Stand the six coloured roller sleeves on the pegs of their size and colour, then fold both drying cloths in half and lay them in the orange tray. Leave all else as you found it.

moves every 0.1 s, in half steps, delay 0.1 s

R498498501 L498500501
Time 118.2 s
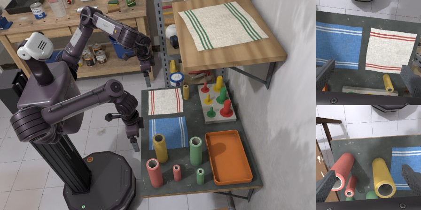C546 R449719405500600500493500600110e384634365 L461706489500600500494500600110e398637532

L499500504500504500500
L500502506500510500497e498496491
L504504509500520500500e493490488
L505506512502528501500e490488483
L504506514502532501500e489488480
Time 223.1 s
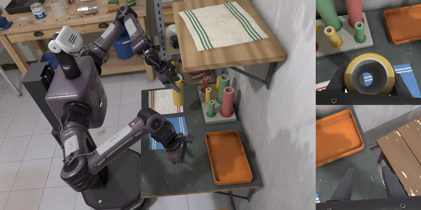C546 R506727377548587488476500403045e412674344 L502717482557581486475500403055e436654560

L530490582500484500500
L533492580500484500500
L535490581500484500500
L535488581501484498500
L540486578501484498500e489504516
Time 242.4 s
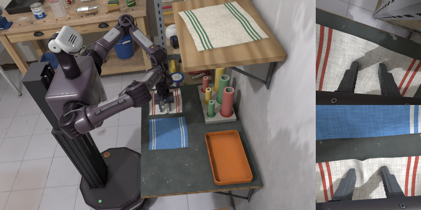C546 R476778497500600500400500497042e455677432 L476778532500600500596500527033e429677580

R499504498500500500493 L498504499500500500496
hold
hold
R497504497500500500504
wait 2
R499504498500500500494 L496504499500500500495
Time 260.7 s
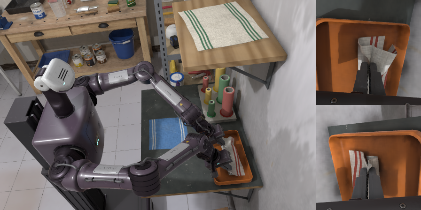C546 R549770391556583503417556497002e464681339 L548771427555583503583445503003e460682472

R475508499501500498500 L475508499
R476508497 L477506500
R478506498 L479506502499500498500e501500502
R484506499 L483504501
R488502499499500498500 L487502500
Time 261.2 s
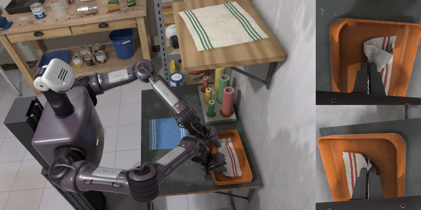C546 R543773391557582503418557497002e463681335 L542774426557582503582443502003e459681475

hold
hold
hold
R500494500500500500516 L499494502502500501516
R500490500 L499488502
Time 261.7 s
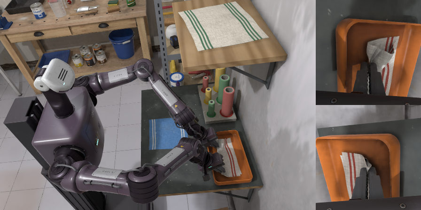C546 R542774390558582503418558497002e463681335 L541775426557582502582443502003e459681476

R498488499 L498486501
R494486500499500502500 L491486502
R489480503 L485480500499500502500
R483476501499500502500 L484476499
R481476501499500504500 L484474499499500504500
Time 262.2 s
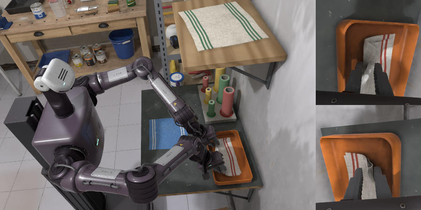C546 R541770390557582503418557497018e462679334 L539770426556583503583444502019e459679477

R484476499499500504500 L481476501
R485474500501502504500e497482503 L483476501501500504500
R483474501500500506500 L485476500500500506500
R483472501500500508500 L486474498500500508500
R484474499499500510500 L485472500500498508500
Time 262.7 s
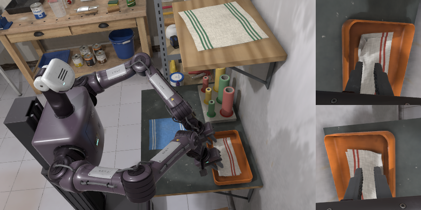C546 R537763390553585503415553497018e461674333 L535764426552585503585448502019e457674479

R486474498500500508500 L487474500500498508500
R485474496500500508500 L487474500499500510500
R484474497499500510500 L485472500499500510500
R485474500499500510500 L485472500500500508500e496484493
R489482501 L487480500500500506500
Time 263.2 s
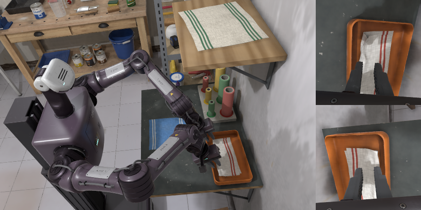C546 R533756390545589502411545497018e460671332 L532757426544590502590456503019e456671479

R492490500499500504500 L492488500
R496494501 L496494499499500502500
hold
hold
hold
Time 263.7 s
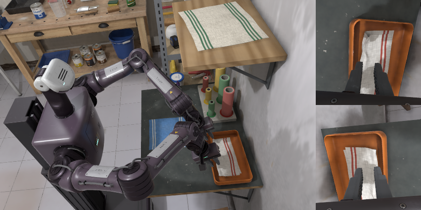C546 R532755390542591502409542497018e459669332 L531755425542591502591458503019e456668478

hold
hold
hold
L500498500
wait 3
R486498511501500502500 L486498513499500502500
R471500521500500506505 L472498525500500506504
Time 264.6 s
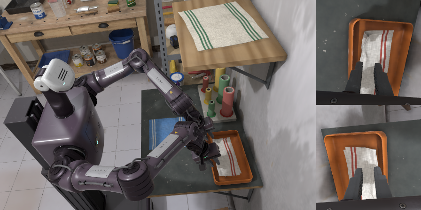C546 R532755390542591502409542497018e459669332 L531755425542591502591458503019e456668478

R454500535499500510500 L455496541501500511500
R441498545500500515508 L441498552500502515507
R433498551499502516500 L438500557498502514500
R435498552500502515503e507494540 L437504559500500515510
R437500552500500515500 L440502557499500516500e478492548
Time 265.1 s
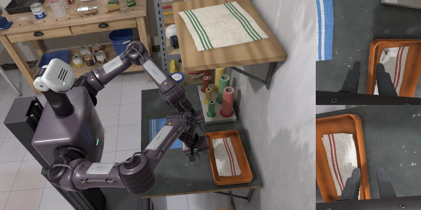C546 R518755401531595502405531498029e460669337 L517755438532595502595468502029e451666491

R439500551499500516503 L442500556499500516504
R439502551499500516500e504490549 L441500554499500516500
R439502551500500515503e501486548 L439502553499500516503
R437500550500500515500e502496544 L436502554502500515500
R437500550499500516504e500496544 L436500554502500515503
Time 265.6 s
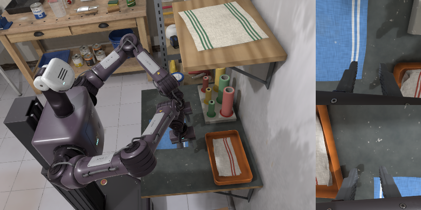C546 R501755415517598501402517497035e461665348 L501755453517599501599483503036e444665505

R440498549499500516500e499496548 L439498553499500516500
R442500550500500515500e497496547 L441500554499500516503
R440510549500500515500e499504546 L441508554500502515500
R442522543500500513500 L442520550500500513500
R453542534500502508500 L453538540502500509500
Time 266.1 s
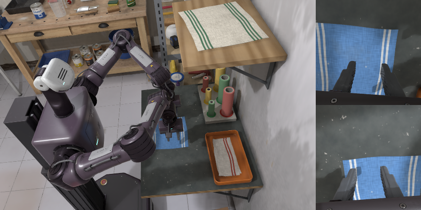C546 R485757429503600500400503498039e461664360 L484757469503600500600497502042e433666518

R466556523501502504503 L465550527500500506500
R479548515 L478544517
R488528507 L488530507
R494510500 L491514502
R496502499
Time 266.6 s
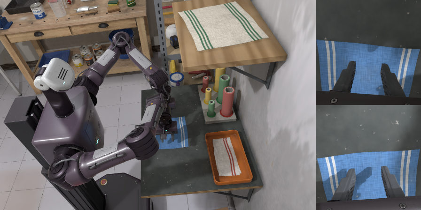C546 R478768435500600500400500498042e462672366 L478768475499600500600501502042e429672524

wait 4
L499498498
hold
R499498496 L499498496
R499496496
L499498496
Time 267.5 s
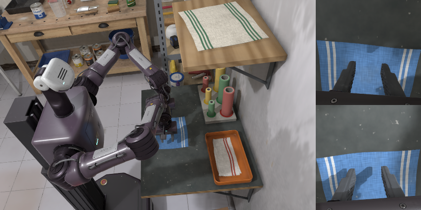C546 R478768435500600501400500498042e463672366 L477768475499600500600501502042e430672524

R499498498
hold
hold
R498504499 L498504501
R496512499 L495510503
R496520499 L494518505
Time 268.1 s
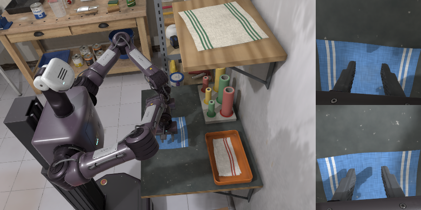C546 R478768435500600501400500498042e463672366 L478768474499600500600501502042e430672524

R498528501 L494524505e505506497
R499530502 L494528505e504506499
R498528499 L497526503
R496520499 L498520501
R496512499 L499514498
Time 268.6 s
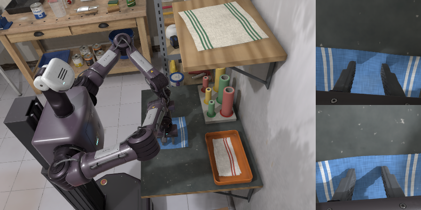C546 R478776435500600501400500498042e463677368 L477775476499600500600501502042e430675524

hold
hold
hold
R499500498 L498500499
R499504498 L498502499
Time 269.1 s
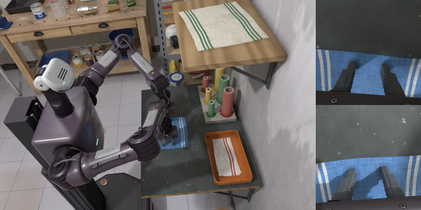C546 R478777435500600501400500498042e463678368 L477777476499600500600501502042e431675524

R499504498 L499504498
R499504498 L499504498
R499506498500500500497 L499504498
L498504499
L498506499
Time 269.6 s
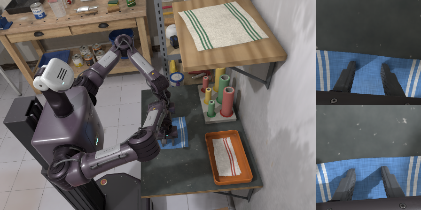C546 R478778435500600501400500498042e464678368 L477778476500600501600500502042e431676524

R499504498500500500509
R499504498
hold
hold
hold
hold
R499504498500500500495 L498504499500500500495
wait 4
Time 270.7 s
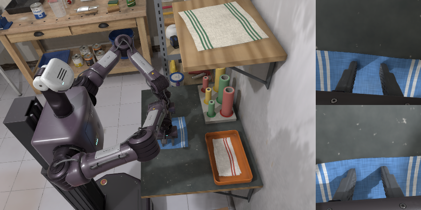C546 R478778435500600501400500498039e464678369 L477778476500600500600500502037e431676524

hold
R499504498500500500496 L497504497500500500496
hold
hold
hold
R499504498500500500495 L498504499500500500495
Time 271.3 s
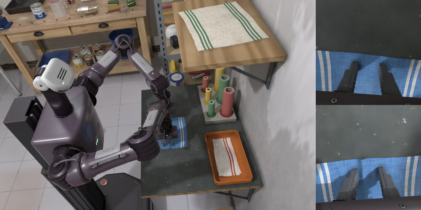C546 R478778435500600500400500498033e464678369 L477778476500600501600500502034e431676524

hold
hold
hold
R499506498500500500496 L498504499500500500495
hold
hold
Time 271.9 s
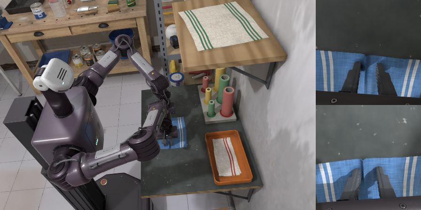C546 R478778435500600500400500498026e464678369 L477778476500600500600500502025e431676524

R499504498
R499504498500500500494 L499504498500500500495
hold
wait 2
R497504497500500500496 L496504499500500500496
hold
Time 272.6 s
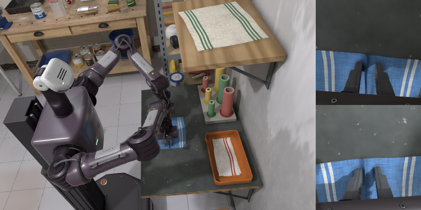C546 R478778435500600500400500498017e464678369 L477778476500600501600500502017e431676524

R499506498
hold
R499504498500500500496 L498504499500500500495
hold
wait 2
R499506498500500500493 L499506498500500500494
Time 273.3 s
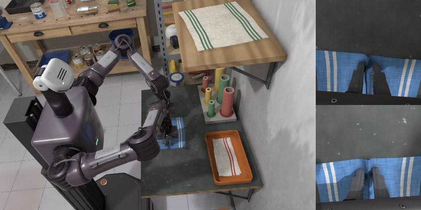C546 R478778435500600500400500498014e464678369 L477778476500600500600500502013e431676524

R499504498500500500493 L499504498500500500494
hold
R499506498500500500495
hold
R499504498
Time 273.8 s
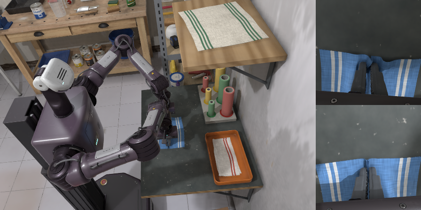C546 R478778435500600500400500498003e464678369 L477778476500600501600500502007e431676524

hold
hold
hold
hold
hold
hold
R499506498
hold
R499504498
hold
hold
hold
hold
R499506498
hold
R499504498
hold
hold
hold
hold
hold
R499506498
hold
R499504498
hold
hold
hold
hold
hold
R499506498
hold
R499504498
hold
hold
hold
hold
hold
R499506498
hold
R499504498
hold
hold
hold
hold
hold
R499506498
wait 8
L499498498
hold
hold
L498500499
L499498498
hold
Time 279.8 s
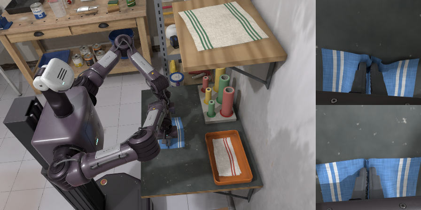C546 R478778435500600500400500498003e464678369 L477778476500600500600500502006e431676524

hold
hold
L498500499500500500509
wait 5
L501498498500500500492
L501498498500500500492
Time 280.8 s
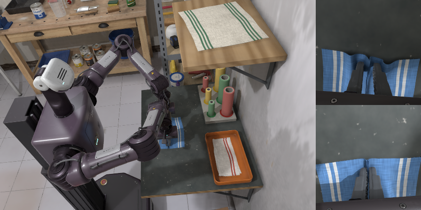C546 R478778435500600500400500498003e464678369 L477778476500600500600500502015e431676524

L499498498500500500492
hold
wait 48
R499502498 L498500499
R498498499 L498500501
R496490499 L498494501502500501500
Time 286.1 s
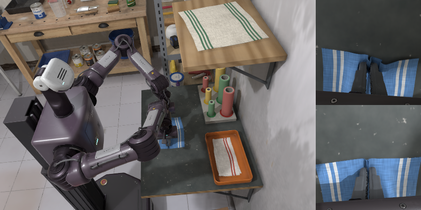C546 R478778435500600500400500498003e464678369 L477778476500600500600500502006e431676524

R496482499 L498486499
R498478499 L497482497
R499478498 L497482497500500500495
R501478498 L499482496
R501480498 L501482496
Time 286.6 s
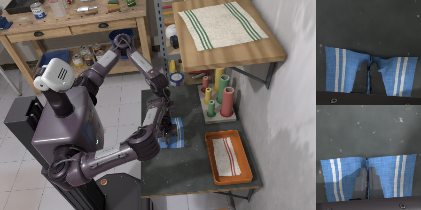C546 R478774436500600500400500498003e463676368 L477775476499600501600501502004e430675524

R498486499 L499486498
R496490499 L497490497
hold
hold
hold
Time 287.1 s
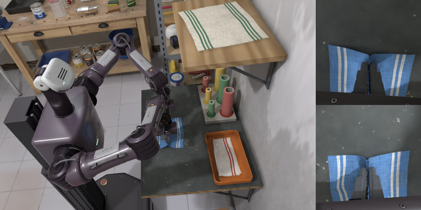C546 R478770436500600500400500498003e463675368 L477772476499600501600501502002e429674524

hold
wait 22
R499488498 L498486499
R499474498 L498472499
R497456497 L498456499
R495444496e488460499 L496444499
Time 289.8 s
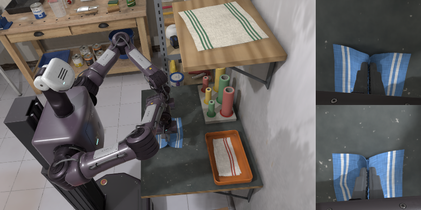C546 R478767436500600500400500498003e463673367 L477768476499600500600501502002e429673525

R495438496e481444501 L497436497
R497438495e482452497 L500434494e492468493
R505438491501500498500e483460493 L506438487501500498500e496456484
R513442483501498496500e478454489 L514444481501500496500e502458478
R525450472500498494500e480458484 L522454473502500494500e511470476
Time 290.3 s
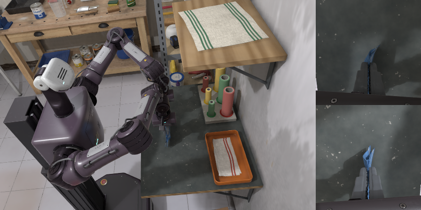C546 R479750434501600501400501498003e458661365 L478751474501600501600499502002e425665524

R534462462500500492500e488474478 L531466465500500492500e520480475
R540478455500500492500 L538478457501500490500
R541488452499500489500 L541488452501500490500
R542492450499500489500 L541494452499500489500
R541494452500500487500 L543498454500500487500
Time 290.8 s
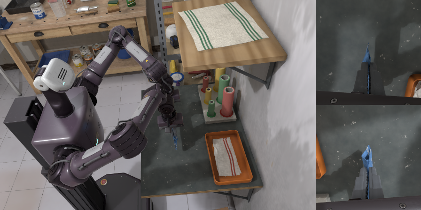C546 R489743424509600501400509498003e455653357 L488744464508600501600492502002e431659516

R541496454501498488500 L543500454500500487500
R543498454501498488500 L541500452500500487500
R543496454499500489500 L541500452501500488500
R541496454499500489500 L541498452501498488500e530494453
R541496454501500488500 L539496451499500489500
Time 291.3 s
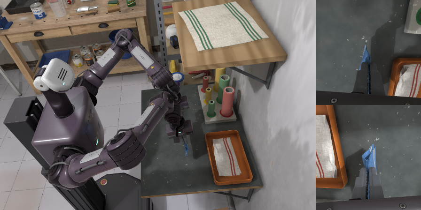C546 R502742411519598501402519497003e455653348 L500745451519598502598481502002e439659506

R543498454501500488500 L539494453499500489500
R549500454500498487500 L544494457500500487500
R554500457499498489500 L549496462501500488500
R554500464501500490500 L553500468501500490500
R554500472501500490500 L558502473499500489500
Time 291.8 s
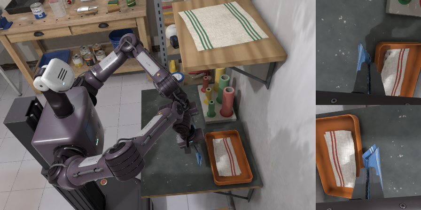C546 R517742398530595502405530496003e454654339 L515744438529596502596471503002e447659492

R554502478501500490500 L558502481499500489500
R554504485501500490500 L558502486501500490500
R555506489499500489500 L559500490501500490500
R558504494498500491500 L560502493500500492500
R561504497500500492500e514518529 L562502495500500492500
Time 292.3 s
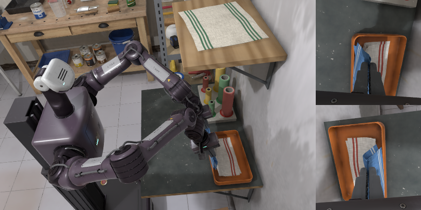C546 R532744394537593502407537496003e456657340 L530745435536593502593464503002e452662485

R561506497501500490500 L562504495501500490500
R560504495501500490500e519534522 L562504495499500489500
R560502495500500492500e520540525 L560504495500500492500
R560504495500500492500 L560504495500500492500
R560506495501500490500 L558506494501500490500
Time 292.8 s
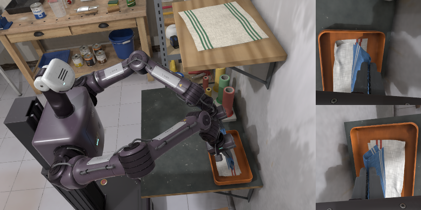C546 R549745393544590502410544496003e460664346 L548747433543590502590457502002e456668474

R559506496501500490500 L558508494501500490500
R557502496500500492500 L556508495500500492500
R544502498500500494500 L541504495500500494500
R526502497e508534529 L522500496500500494500
R509498498499500496500e506526514
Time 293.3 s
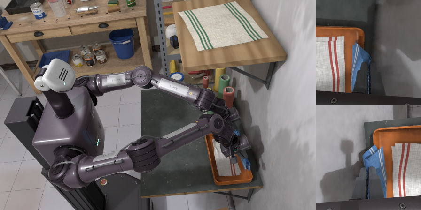C546 R565747392549587503413549496003e464672355 L563749432548587503587451502002e459678460

R498496499 L496498501
hold
hold
hold
hold
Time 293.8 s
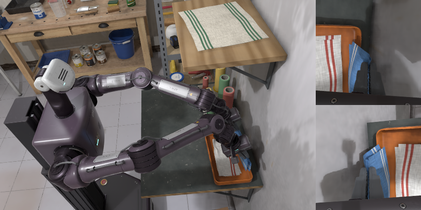C546 R566747392550586502414550496003e464674356 L564749431550587502587450502002e459679458

L493498504
R494500500 L490498505
hold
R496498501502500501500
hold
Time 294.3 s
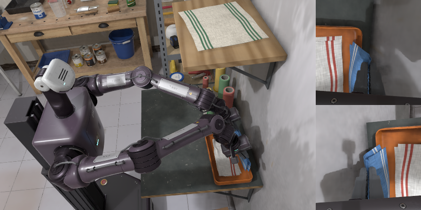C546 R565747392550586503414550496003e464674356 L563749432550587502587450502002e459678459

hold
hold
hold
hold
hold
R496502499 L493504502
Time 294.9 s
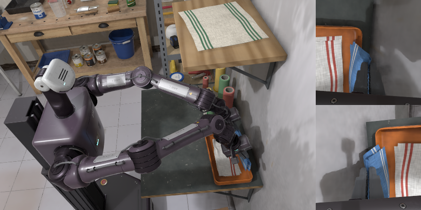C546 R565747392550587503414550496003e464674356 L563749432550587502587450502002e459678459

R496508499 L493508502
R499514498 L496514501
R498518499 L494518498
R494518498 L492522500
R490518499499500498500 L489520503501500498500
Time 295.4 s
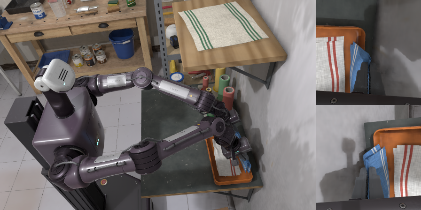C546 R566751392550587503413550496003e464676356 L563753431550587503587450502002e459680459

R488520499 L487518502499500498500
R486520498501500498500 L485516502499500498500
R484518497501500496500 L483518501501500498500
R484518499 L484516499501500498500
R484516499 L482514497499500498500
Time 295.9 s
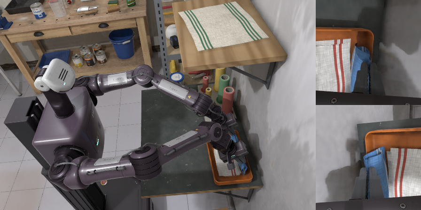C546 R563757392552585503415552496003e465677351 L560758432551586503586449502002e459680464

R482514499501500498500 L484514499
R479512500 L481514501501500498500
R480512498499500498500 L479514500501500498500
R480516498499500498500 L479514500501500496500
R480518498501500498500 L479514500
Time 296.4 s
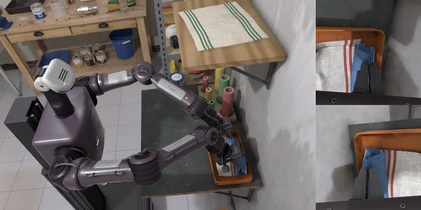C546 R558761391553585503415553496003e464678347 L556763431553585503585447502002e459680469

R482516499501500498500 L481514501499500498500
R482512499501500498500e501516488 L480514498
R482512499501500498500e501516488 L481514501501500498500
R481514501501500498500e500512492 L482512503
R481514501499500496500 L480512503501500498500
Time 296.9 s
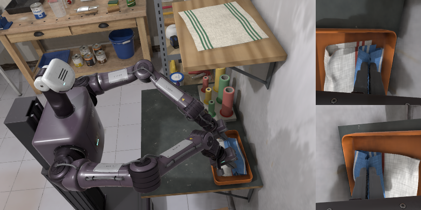C546 R553766391555584503416555497003e464680341 L551767431554584503584446502002e459680474

R479514500 L481512501
R480512498 L479512500499500498500
R480510496501500498500 L477510502
R478508498 L477508502501500498500
R477506500501500498500 L479506500
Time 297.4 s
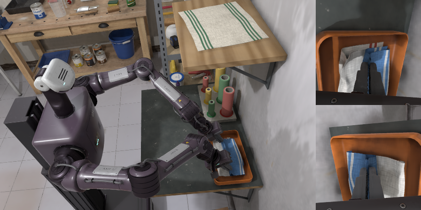C546 R549770390556583503418556496003e464680338 L546770431556583502583444503002e459681477

R475506501 L479508500501500498500
R475508501 L479508500
R481506501 L483506501
R488502499 L487502500
hold
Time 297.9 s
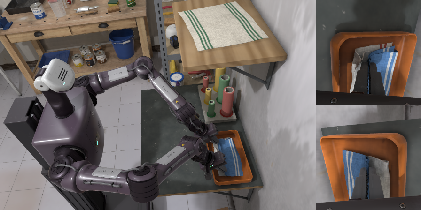C546 R544772391557582503418557497003e463681335 L542773431557582503582443502002e458681480

R496498499501500498500 L496498499
R498498501
hold
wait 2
L500498500
R499496502
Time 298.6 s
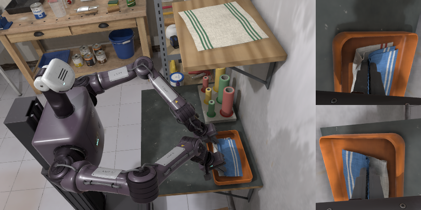C546 R543772391557582503418557497003e463681335 L541773431556582503582443502002e458681480

hold
L498498499
R498498499
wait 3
R500492500498500499516 L500492500501500498516
R502484501 L498486499
